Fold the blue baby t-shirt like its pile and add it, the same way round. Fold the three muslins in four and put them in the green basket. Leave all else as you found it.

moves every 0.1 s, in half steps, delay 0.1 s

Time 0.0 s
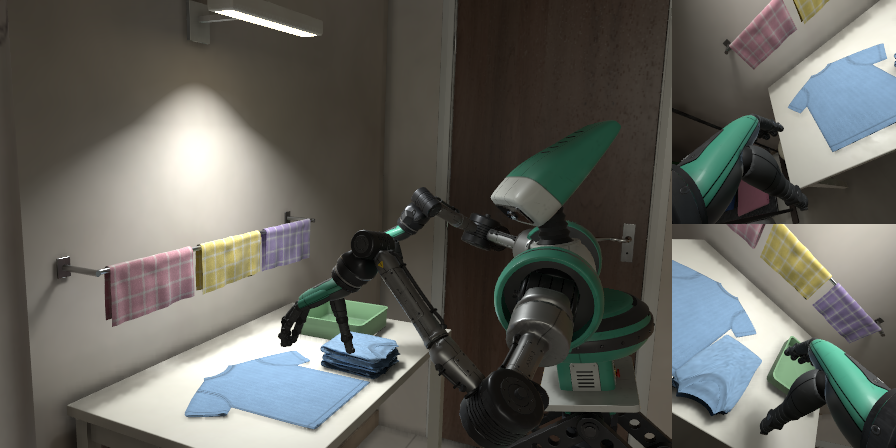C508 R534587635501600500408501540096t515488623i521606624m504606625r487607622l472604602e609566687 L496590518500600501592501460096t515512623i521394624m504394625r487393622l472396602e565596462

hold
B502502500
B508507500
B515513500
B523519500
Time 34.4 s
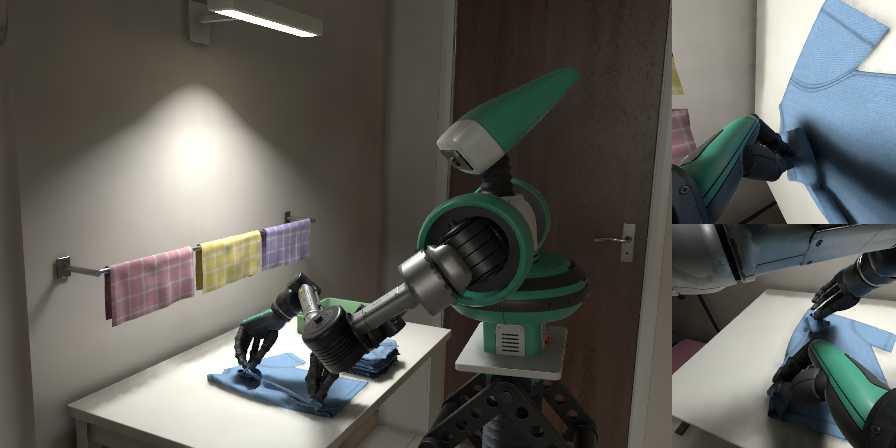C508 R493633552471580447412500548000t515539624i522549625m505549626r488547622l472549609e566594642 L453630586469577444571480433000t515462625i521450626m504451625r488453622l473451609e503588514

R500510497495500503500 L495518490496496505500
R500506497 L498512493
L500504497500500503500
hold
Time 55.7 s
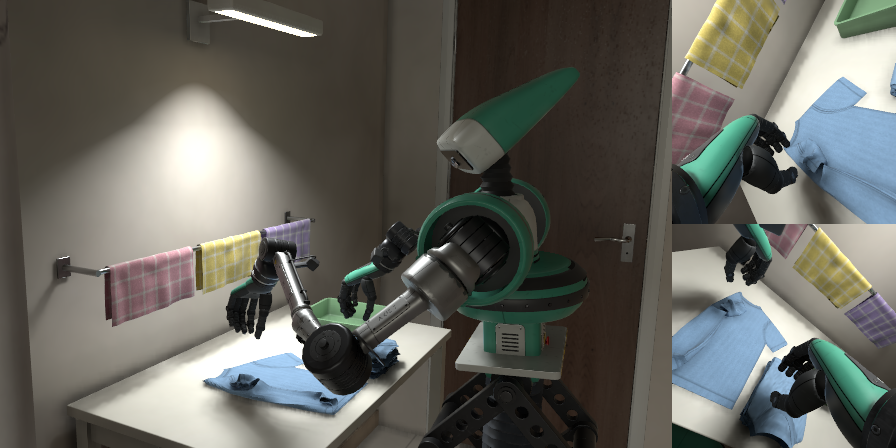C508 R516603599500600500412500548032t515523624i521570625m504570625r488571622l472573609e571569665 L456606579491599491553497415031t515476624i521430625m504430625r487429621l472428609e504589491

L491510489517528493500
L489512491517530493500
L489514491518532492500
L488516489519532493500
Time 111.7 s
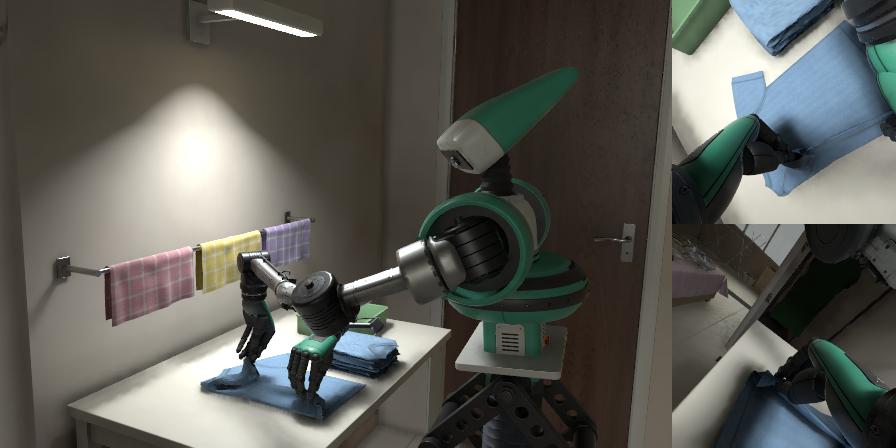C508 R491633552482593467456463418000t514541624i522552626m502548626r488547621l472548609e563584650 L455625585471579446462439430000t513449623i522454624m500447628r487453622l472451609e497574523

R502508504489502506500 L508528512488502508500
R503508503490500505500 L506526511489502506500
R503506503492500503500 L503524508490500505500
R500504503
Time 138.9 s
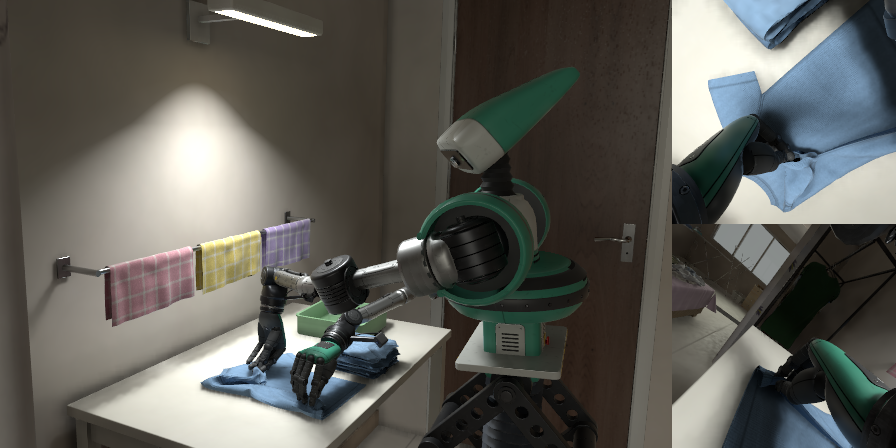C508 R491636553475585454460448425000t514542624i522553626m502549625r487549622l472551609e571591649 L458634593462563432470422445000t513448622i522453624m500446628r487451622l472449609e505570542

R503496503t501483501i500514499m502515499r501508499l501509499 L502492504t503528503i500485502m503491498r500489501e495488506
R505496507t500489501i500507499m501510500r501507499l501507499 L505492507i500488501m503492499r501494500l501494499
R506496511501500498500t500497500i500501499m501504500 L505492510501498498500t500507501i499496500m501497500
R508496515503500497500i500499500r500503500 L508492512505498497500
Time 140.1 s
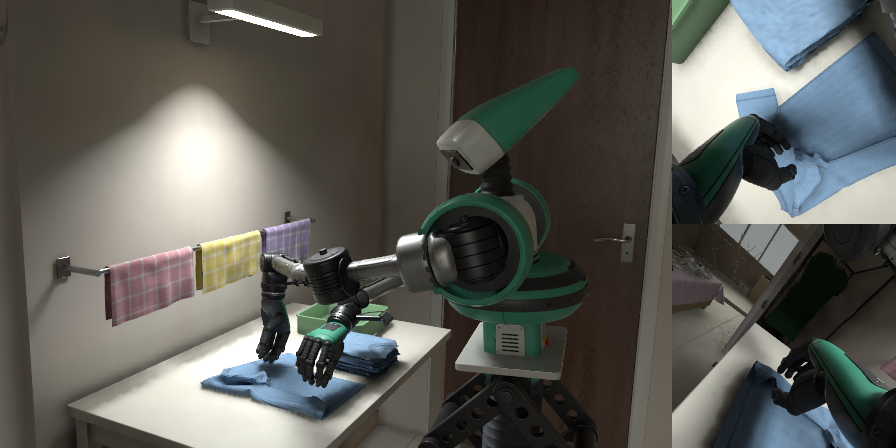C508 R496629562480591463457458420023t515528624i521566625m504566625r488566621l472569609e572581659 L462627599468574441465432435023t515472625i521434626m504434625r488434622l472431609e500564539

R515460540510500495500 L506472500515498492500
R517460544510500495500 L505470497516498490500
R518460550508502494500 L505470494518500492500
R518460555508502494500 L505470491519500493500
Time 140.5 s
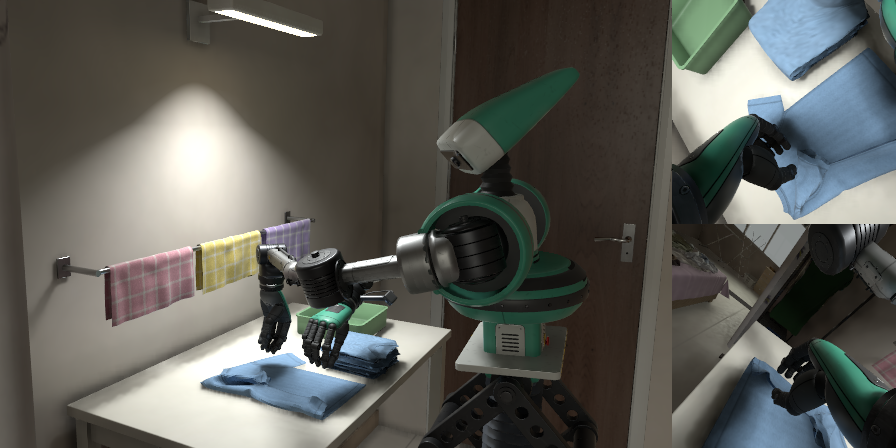C508 R500620572483594470455466417023t515528624i521566625m504566625r488566621l472569609e577573666 L463621599473582450461443427023t515472625i521434626m504434625r488434622l472431609e495564530

R517460560508504494500 L505470488518498492500
R517462563508504494500 L506470484519496490500
R517464565508504494500 L507472480519496490500
R517470565508504494500e537464522 L505472476519496490500
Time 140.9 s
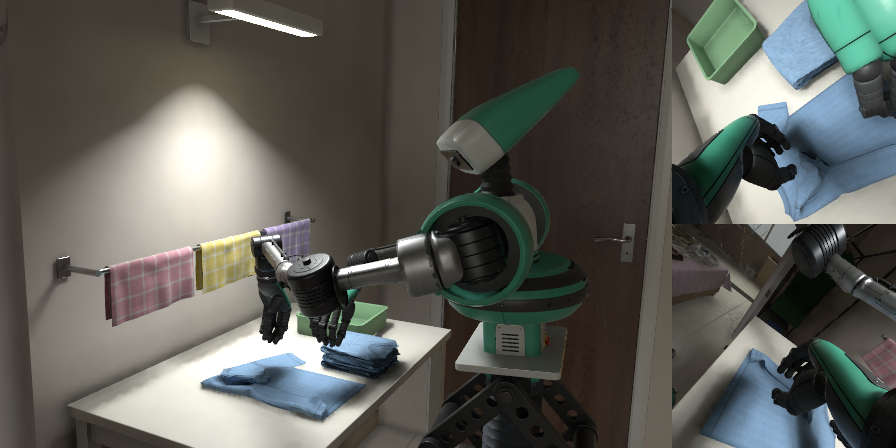C508 R503612583486596476452472417023t515528624i521566625m504566625r488566621l472569609e583567670 L464615598478589460459455421023t515472625i521434626m504434625r488434622l472431609e493565522

R514476563508504494500e534466519 L507472471519496490500
R511482560508504494500 L506474468518496492500
R507488559508504494500 L506476468518494492500
R503490558508504494500 L506478466518494492500
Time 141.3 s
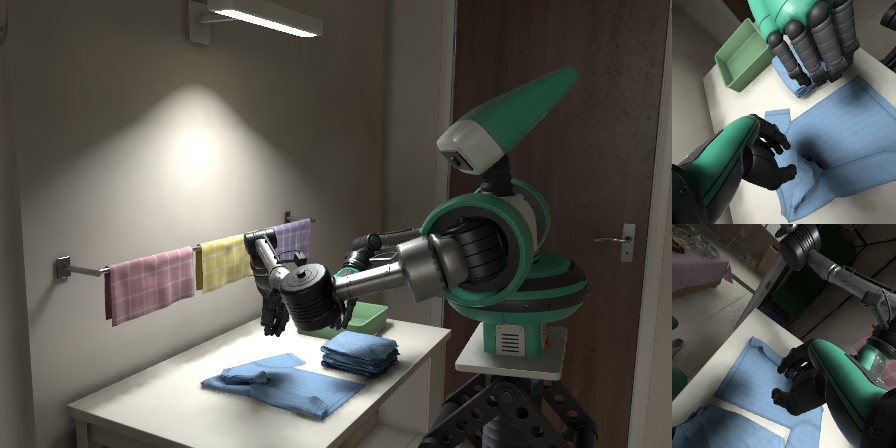C508 R507607596489598481448478417023t515528624i521566625m504566625r488566621l472569609e591561674 L466610592484595473459469414023t515472625i521434626m504434625r488434622l472431609e491568510

R495494554508504494500 L506480466515494492500
R489494552507504495500 L506482466514494493500
R486496549507504495500 L504484469512494492500
R485498545507504495500 L504486469511496494500
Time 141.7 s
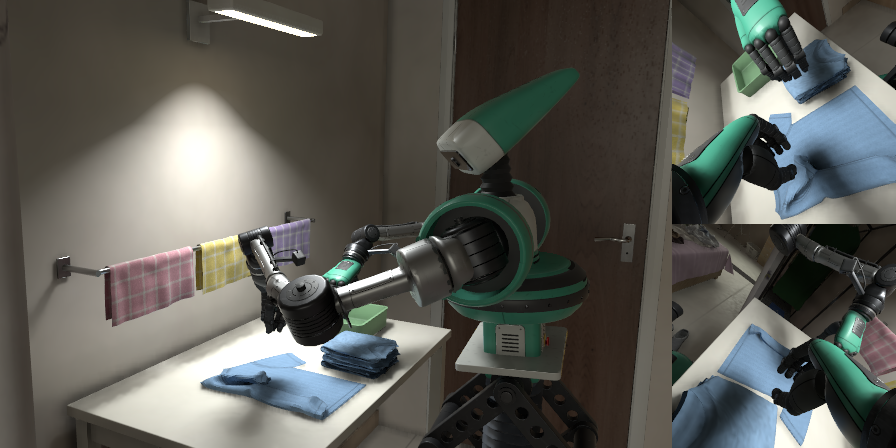C508 R506606610493599487444485418023t515528624i521566625m504566625r488566621l472569609e595558676 L468605585491598485462483409023t515472625i521434626m504434625r488434622l472431609e492571496

R486498538505502497500 L505488473510496495500
R488498532504502498500 L504490477508496497500
R493498520 L503494487
L500498494501500498500
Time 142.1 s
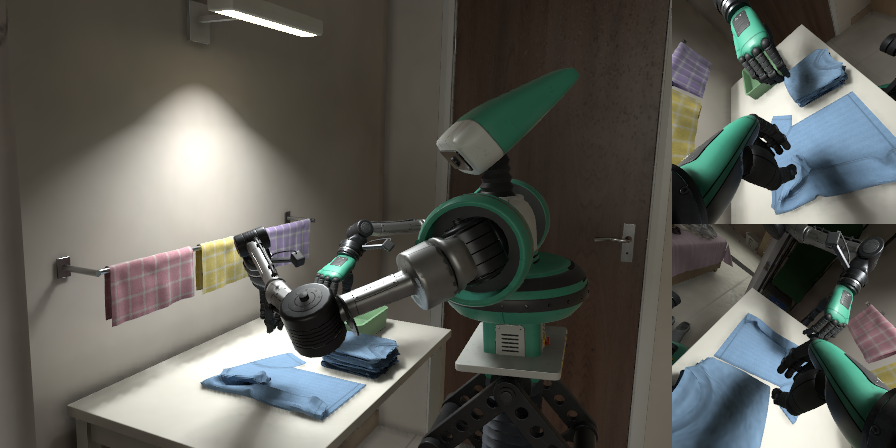C508 R504606617495599491443489419023t515528624i521566625m504566625r488566621l472569609e594558676 L468603580495599491464490407023t515472625i521434626m504434625r488434622l472431609e494572489

R500500500
L500500500
hold
hold
R490500505501502498500t500499500 L513500503501502498500t500499500i500501500m500502500r500501500l500501500
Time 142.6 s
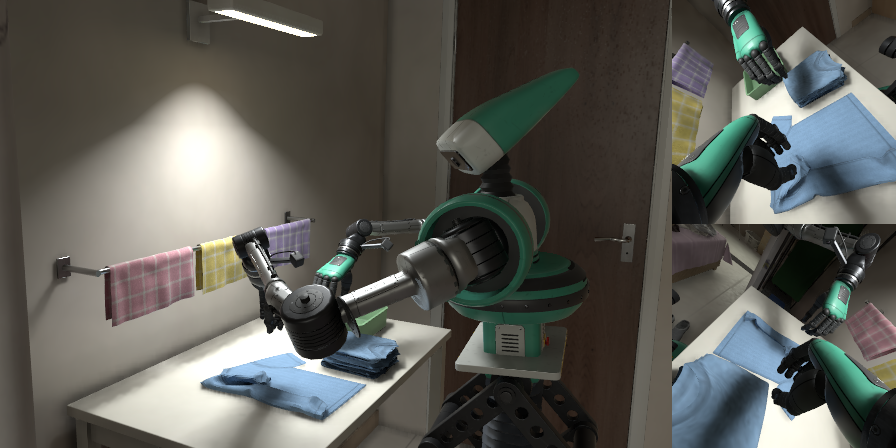C508 R503606618495599491443489419023t515528624i521566625m504566625r488566621l472569609e594558676 L468603580495600492464490407023t515472625i521434626m504434625r488434622l472431609e494572489

R481500510501506498500 L526500507
R473502513500508500500 L534502506504504498500m500501500e504502490
R468504515500508500500 L539504507504504498500
R466506515501508498500 L543506508504506498500
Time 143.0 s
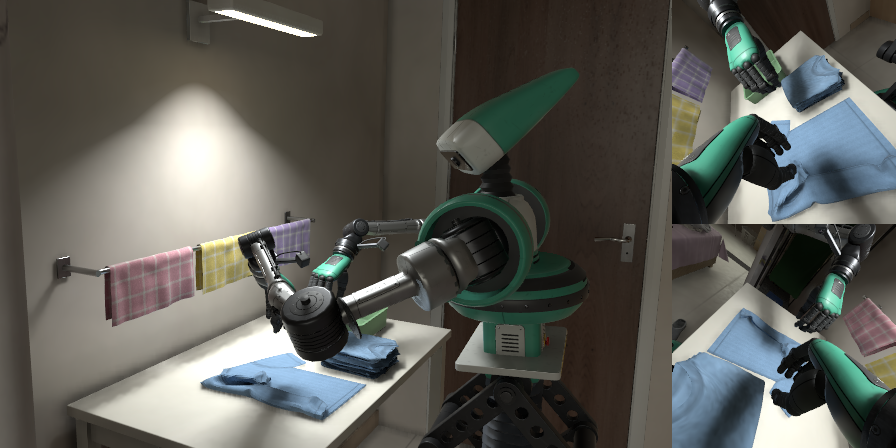C508 R500606620495600492440490421024t515527624i521566625m504566625r488566621l472569609e592558675 L473603581496600493462492408021t515471625i521435626m504435625r488435622l472432609e494572488

R464506517501508498500 L547510510503506497500
R461510517501508498500 L549512511504506495500
R460512518500510500500e474500493 L552514511505506497500
R461516517500510500500 L552518511504506498500
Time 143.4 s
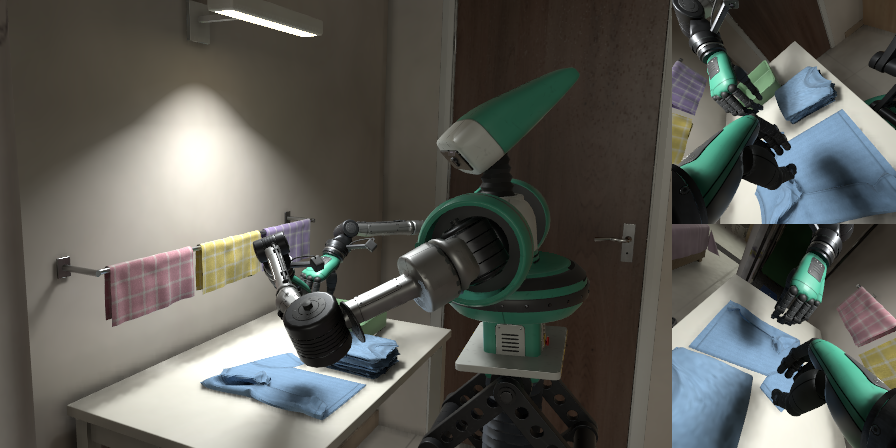C508 R492607623496600492435491424024t515527624i521566625m504566625r488566621l472569609e587559674 L482605583497600496458495409021t515471625i521435626m504435625r488435622l472432609e496575487

R461518517500510500500 L552522511503504497500
R466522515501508498500 L550524509503504497500
R467522514500508500500 L549526508504504498500
R470524513502508501500 L546528508504504498500
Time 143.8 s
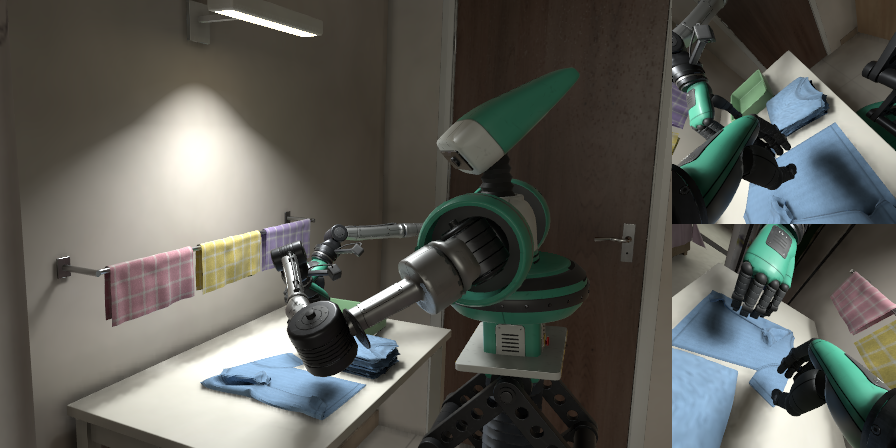C508 R484612627497600493430492429024t515527624i521566625m504566625r488566621l472569609e580561671 L495610585499600499454498411021t515471625i521435626m504435625r488435622l472432609e498579485

R473526513502508501500 L543530508
R476528509500506500500 L540530509501502498500
R478530507500504500500 L537530506501502498500
R480534504500504500500 L534532506
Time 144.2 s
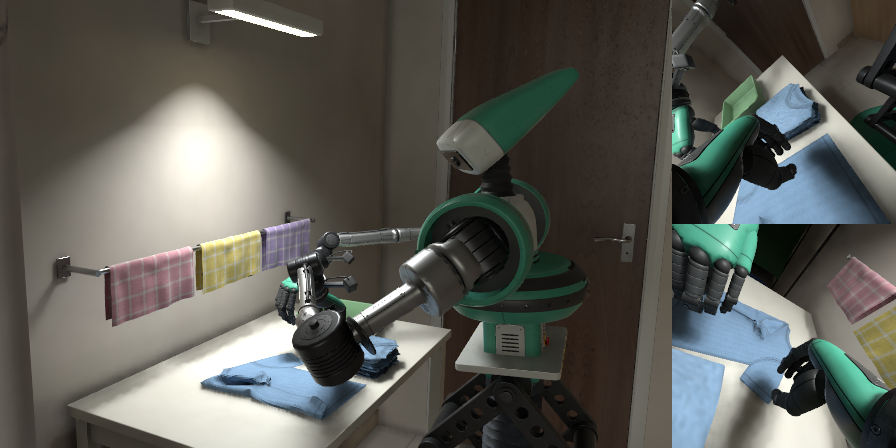C508 R479617629496600493427492432024t515527624i521566625m504566625r488566621l472569609e577563670 L502616586500600500453500412021t515471625i521435626m504435625r488435622l472432609e500582485

R483538504500504500500 L530536505
R486538504 L526538504
R487538502502504501500 L521538503
R490534502 L519536503
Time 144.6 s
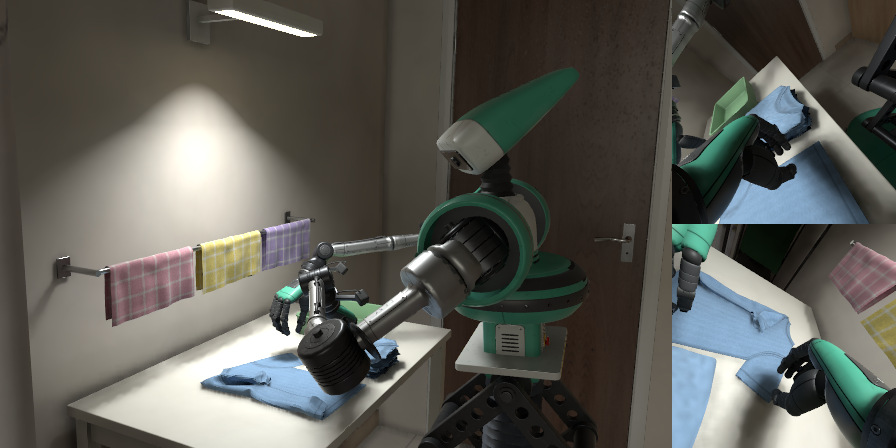C508 R475625630496600493425492434024t515527624i521566625m504566625r488566621l472569609e574566667 L509623587500600500452500412021t515471625i521435626m504435625r488435622l472432609e502585485

R493532502 L517536502
R494528500e491506492 L513532501
R496524499 L510526501
R498514499 L504516501
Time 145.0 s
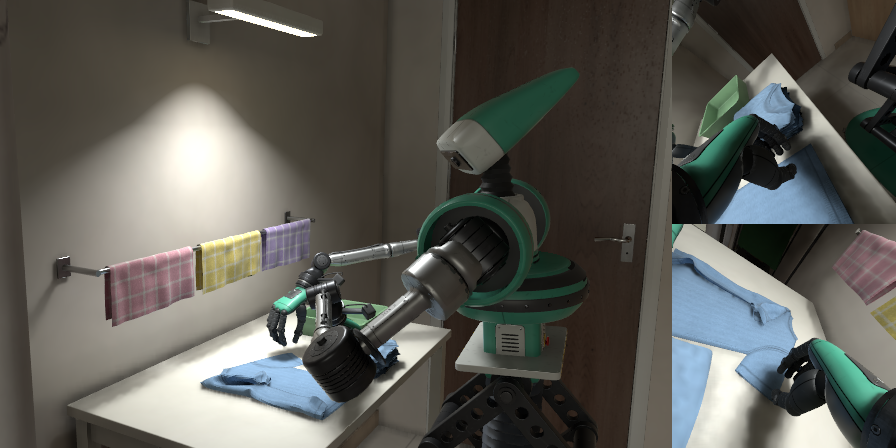C508 R473632631496600493424492435024t515527624i521566625m504566625r488566621l472569609e572569665 L512631588500600500453500412021t515471625i521435626m504435625r488435622l472432609e505588485

L503506500
hold
hold
hold
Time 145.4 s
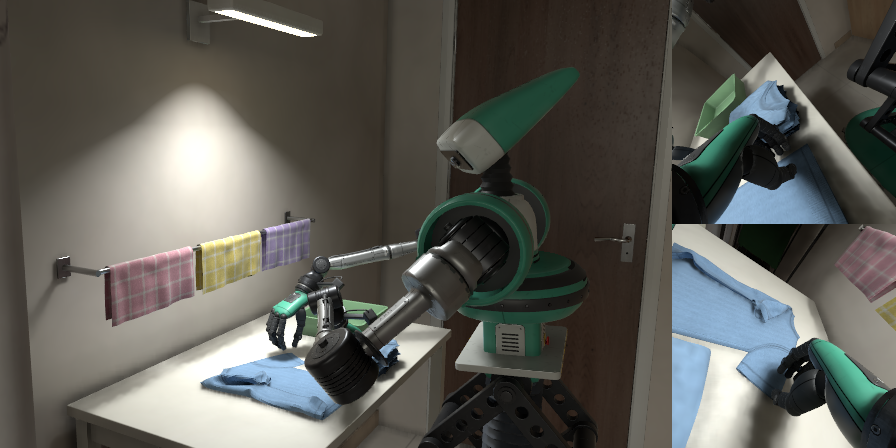C508 R473634631496600493424492435024t515527624i521566625m504566625r488566621l472569609e572569665 L513633588500600501453501412021t515471625i521435626m504435625r488435622l472432609e505589485

hold
R500506500 L500508500
R500514500 L502518501
R500518500 L502522501
R500518500 L499520502
R500514500 L500516500
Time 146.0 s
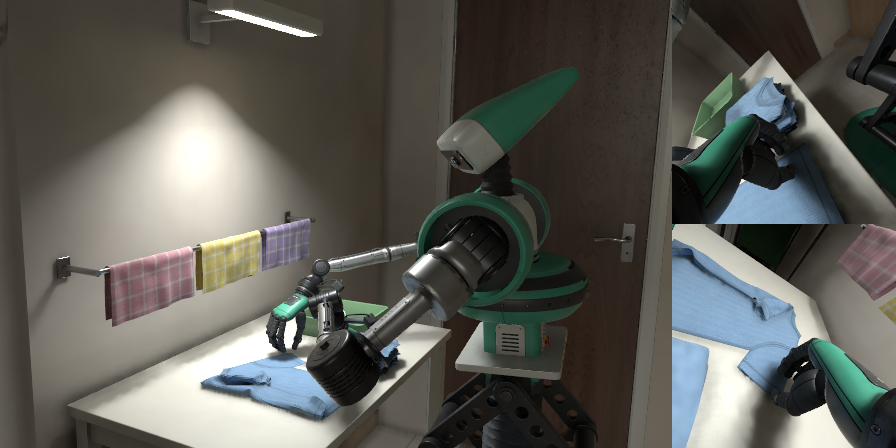C508 R473637631496600493424492435024t515527624i521566625m504566625r488566621l472569609e571571664 L513636588500600500453500412021t515471625i521435626m504435625r488435622l472432609e506590485

R500512500 L502512501
R500508500 L502508501
R500506500 L500508500
L501508498
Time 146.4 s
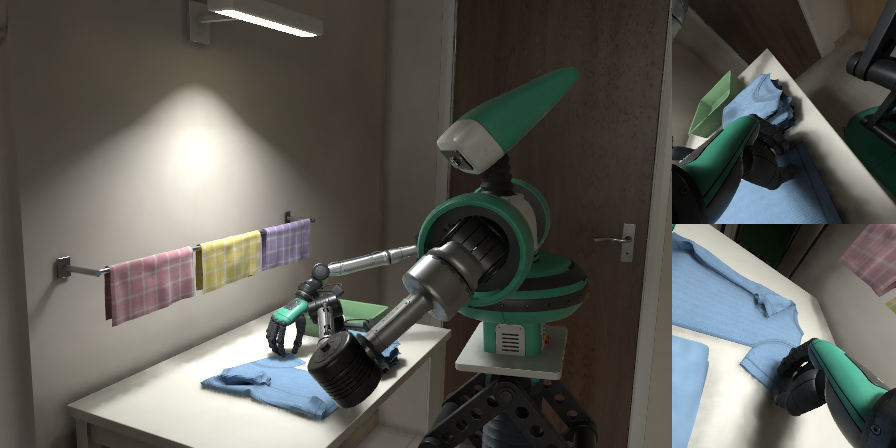C508 R473639631496600493424492435024t515527624i521566625m504566625r488566621l472569609e571572663 L513638588500600501453501412021t515472625i521435626m504435625r488435622l472432609e507590485

R500502500 Lm500500501
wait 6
Lt499499500m500499500
hold
Lt499499499
Lm499499500
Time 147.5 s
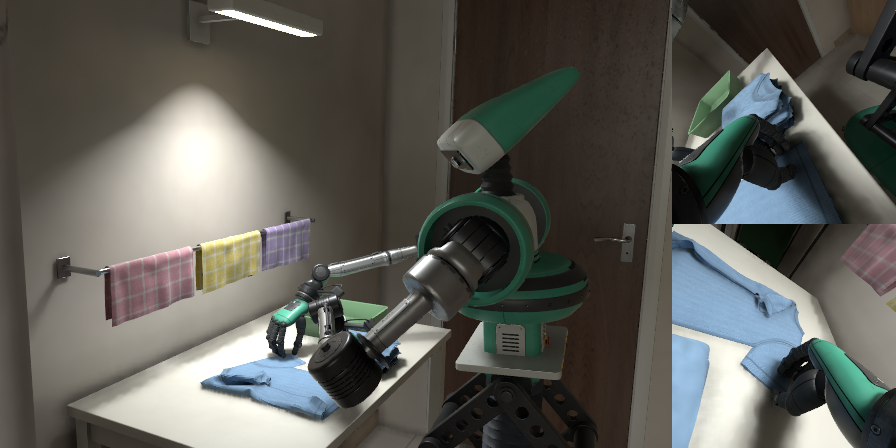C508 R473639631496600493424492435024t515527624i521566625m504566625r488566621l472569609e571572663 L513638588500600501453500412021t515471624i521435626m504435625r488435622l472432609e507590485

hold
Lm500499500
R500504500 L500504500m500499500
Lt500501500i500501500l500501500
Lt501497500i500503500m500501500r500506500l500507500
Lt501492499i500505499m500502500
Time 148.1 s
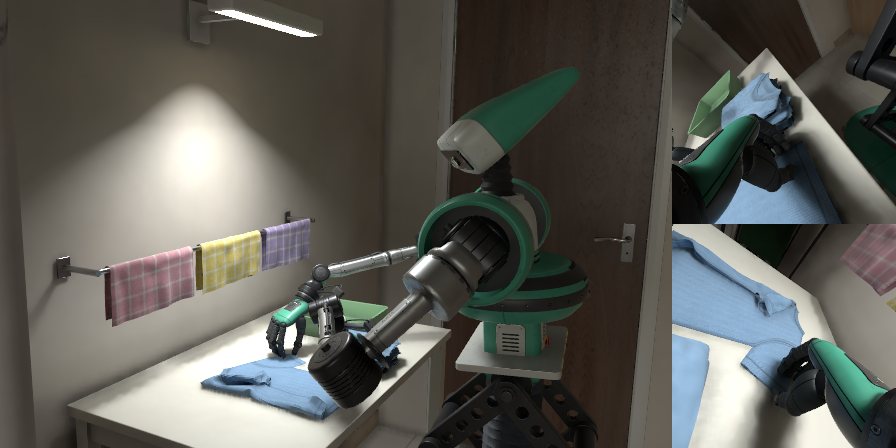C508 R473640631496600493424492435024t515527624i521566625m504566625r488566621l472569609e571572663 L513638588500600500453500412021t515472624i521435626m504435625r488435622l472433609e507590485

Rt500501500i500499500r500497500l500497500 Lt501491498i500505498m500503499
Rt501506499i500497499m500499500r500495500l500495500 Lt501494499i500503499r500503500l500502500
Rt501508499i500496499 Lt500499500m500501500l500502500
Rm500498500 Lt500503501i500499501
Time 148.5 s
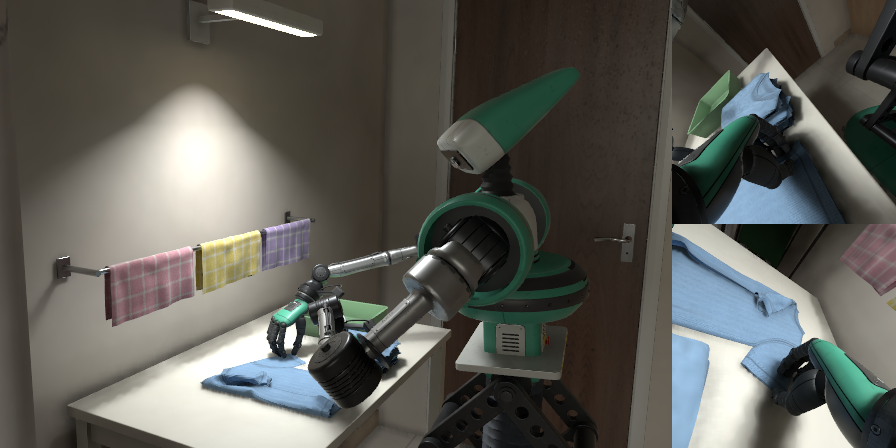C508 R473640631496600494424493435018t516532623i521563625m504566625r488562621l472564609e571572663 L513638588500600501453501412010t516464623i521441624m504438624r488442622l472440609e507590485

Rt500502500r500498500l500498500 Lr500501500
Rt499499500r500498500l500498500 Lr500501500
Rt500502499i500498500m500498500r500498500l500498500 Lt500499500i500502499m500501500l500501500
R497502497t501515495i499491498m500495498 L498504496t501487496i500508497m501504499
R494500498t503527488i499485495m500491497 L498502493t503475489i499515494m501508497
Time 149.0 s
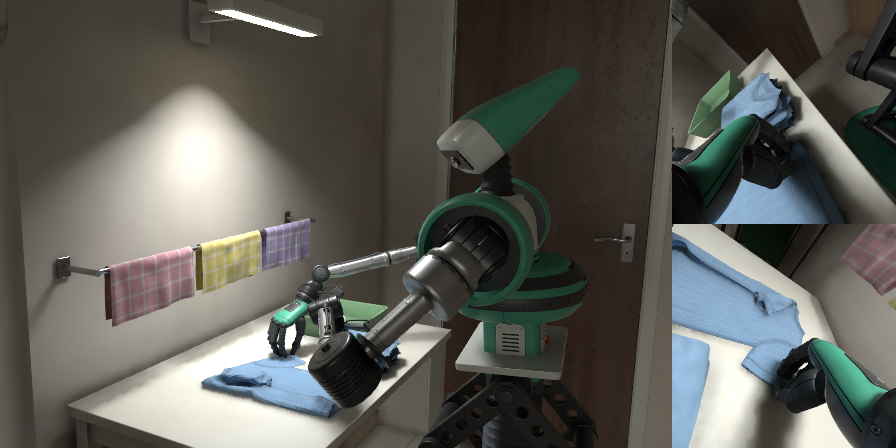C508 R473640630496600493424492435008t516538622i521559624m504563624r488559621l472561609e571572663 L513638588500600501453501412006t516462622i521442624m504440624r488443622l472441609e507590485

R495500496t503528486i499484494m500491497r500499500l500499500 L498502493t504470485i499516494m501509497r500501500
R495498496t503523488i499485494m500493498r500498500l500497500 L497502495i499515494m500507497l501501500
R495500496i499483494m500495499r500497500 L497502495i500517494m500506498r500502500l501502500
R495500496t504522488i500482493m500495498r500497500l500497500 L495502493t505475487i500518493m500507498r500503500l500503500
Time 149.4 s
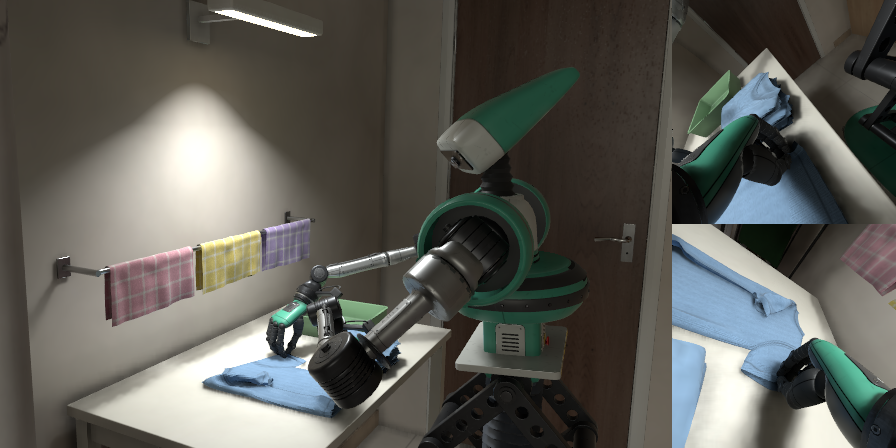C508 R472640630496600493424492435000t515546619i519558624m504556623r488557621l472559609e570572662 L512638587500600501453501412000t515455620i520443624m504444623r488444622l473443609e507590484

R495500496t504523487i501481492m500494498r500497500l500497500 L497502492t505475486i499519492r500503500l500503500
R495500496i500480492m501494498r500497500 L497502492t505475486i498519492m500509497r500503500l500503500
R495500496t503523487m501494498l501498500
Rt504523487m501494498r500498500l501498500 L497504497r500502500
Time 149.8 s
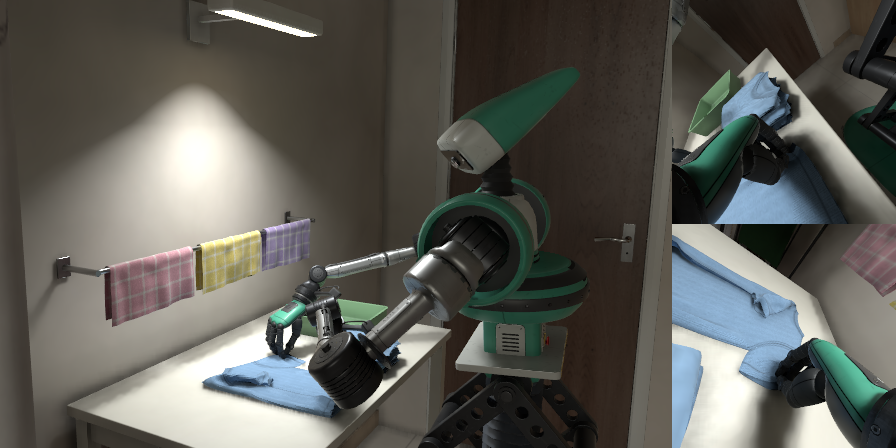C508 R471640629496600493424492435000t516547620i521558625m504554623r488554621l472556609e569573662 L512638586500600501453501412000t511454620i517444625m504444624r488447622l472446609e507590483

Rt504524487i499479491m500493498r500498500 Lt508474486i503521491m501510496r500502500l500501500
Rl500498500 Ll500501500
Rm500492497 Lt507473486
Rt503523486i492482492r500498500l500498500 Lt507473485r500501500l500501500
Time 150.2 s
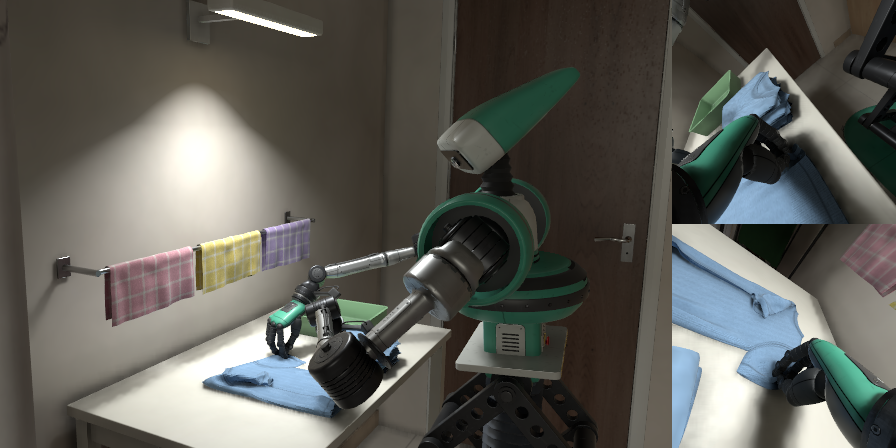C508 R471640629496600493424492435000t517550619i529554624m504554624r488552621l473554609e569573662 L512638586500600501453501412000t513454620i520445625m503445625r488449622l472447609e507590483

Rt503522487m501492496 Li500521490m501510495l500501500
Ri491485493m501491496 Lr500501500l500501500
Rt504520488r500499500l500499500
hold
Ri492484493m502490496r500499500
Rl500499500
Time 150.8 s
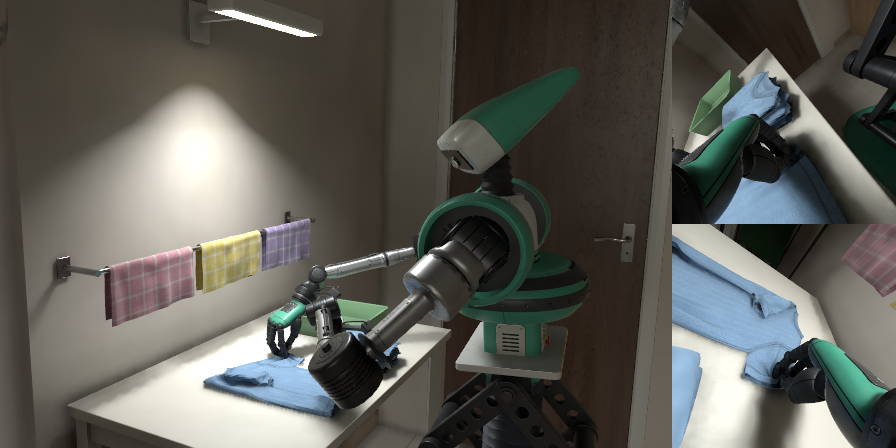C508 R471640629496600493424492435000t515554618i527552624m502555624r488550621l473552609e569573662 L512638586500600501453501412000t513453621i519444625m503445625r487450622l472448609e507590483

Rt505520488i493483492m502489495
Ri493482491r500499500
Ri495481491
Rt506520487
hold
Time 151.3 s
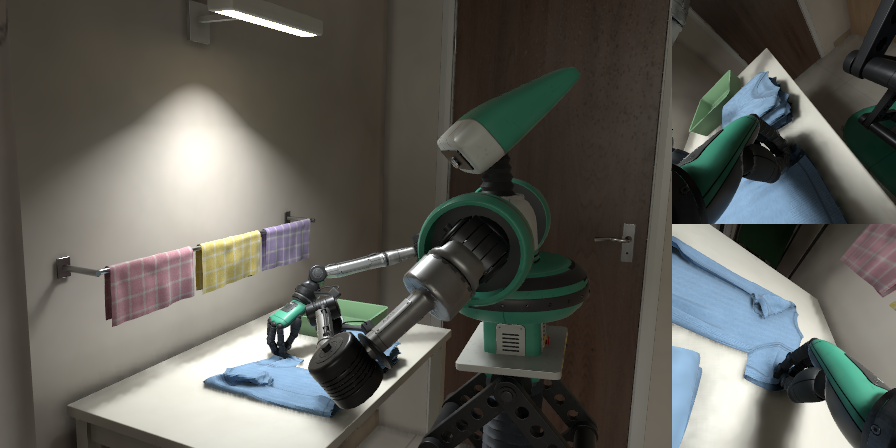C508 R471640629496600493424492435000t514554619i524553625m502555625r488548621l472551609e569573662 L512638586500600501453501412000t513454621i519444625m503445625r487450622l472448609e507590483

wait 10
R497490497 L498500499
R497480495503498500500 L498496499500500500500
R495470493504498498500 L500492497503500500500
R495466490507498498500 L500488497504500498500
R495464488507496498500 L498488496504500498500
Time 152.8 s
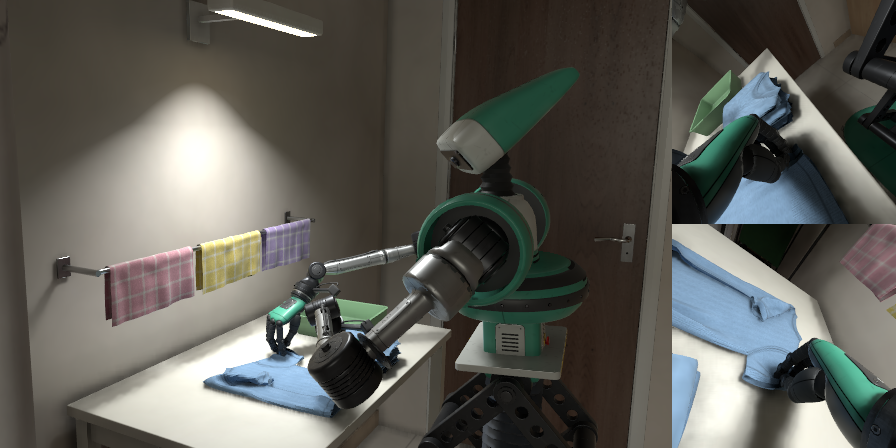C508 R470637628496600495425494434000t514554619i523553625m502555625r488548621l472551609e568571662 L512637586500600501453501412000t513453621i519444625m503445625r487450622l472448609e507590482

R495464485507494498500 L498486496505500497500
R495464482508494499500i496480490e483474501 L498486496505500497500
R490462478508494499500 L497486497505500497500e498492487
R490464475511494499500 L497488495508500497500
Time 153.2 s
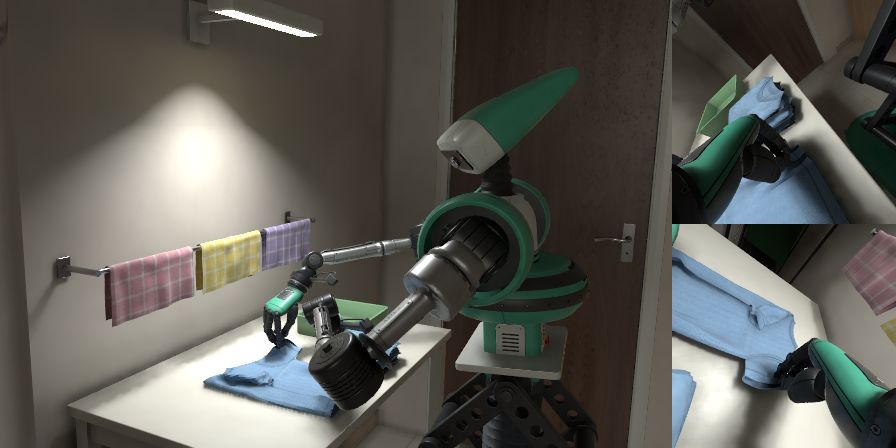C508 R469628625497600502427499431000t513554618i523554625m502556626r488548621l472551609e565565662 L511634585503600505453506412000t513454621i519444625m503445625r488450622l472448609e507588480

R488466474513494498500m503487494 L495488493510500495500
R486468467514494499500 L497490492511500494500
R483470459517492499500 L495490490511500494500
R478470452518490500500 L495492488512500492500
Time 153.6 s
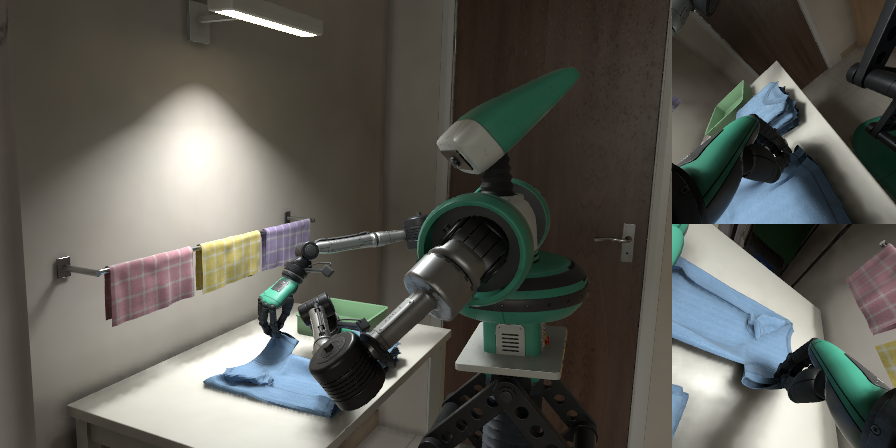C508 R466621619498599511431506428000t513554618i523554625m503557626r488548621l472551609e559561659 L511632584506599512453514413000t513454621i519444625m503445625r488450622l472448609e508588476

R474472448518490500500 L495492488515500492500i500522490
R475478446521490500500 L495494488515500492500
R477484448521490500500 L494496489515500492500r500501500
R480492450521490500500 L494500489515500492500l500501500
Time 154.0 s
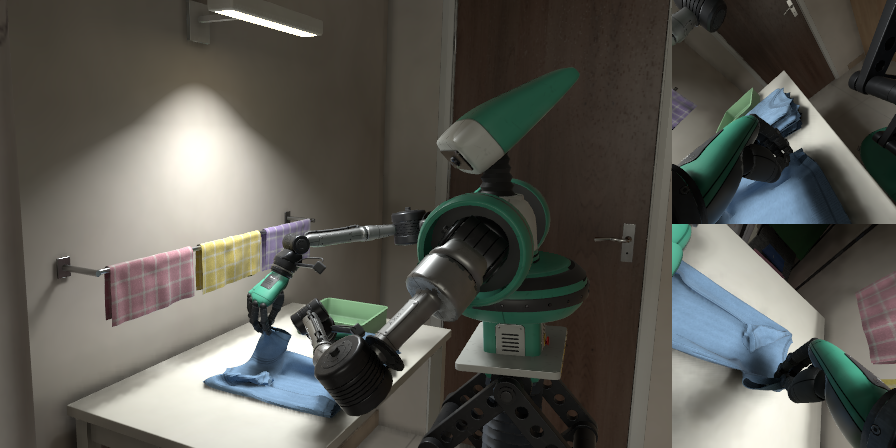C508 R461616609497597525436517425000t513554618i523554625m503557626r488548621l472551609e549557651 L510630582512597522454525415000t514453621i522446625m503446625r488450622l472448609e511587471

R480502456520490499500 L495502490515500492500m501511495
R482508460520488499500 L498502490514500493500
R485514463521488500500e467488453 L495502490511500494500
R488520465520490499500 L495504490511500494500t506473485
